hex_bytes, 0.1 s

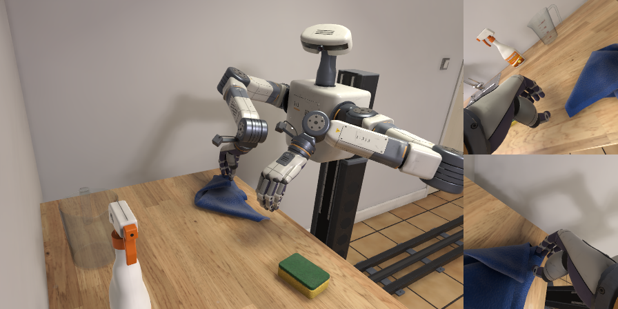R 7 479 1008, -2 100 6, -44 -7 89, 29, tips 15 25 124, 21 69 125, 4 68 125, -13 69 122, -28 71 109. L 121 433 757, -6 100 -4, 79 7 60, 33, tips 15 -23 125, 21 -71 125, 4 -71 125, -13 -71 122, -27 -72 109. Camera 521, 2 38 93, 100 -4 0

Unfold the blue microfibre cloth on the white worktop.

7FD7FD8367E2804804B43800800800800800800800800800800800800800800800800800800800800800A8A800800800800800800800800800800800800800800800
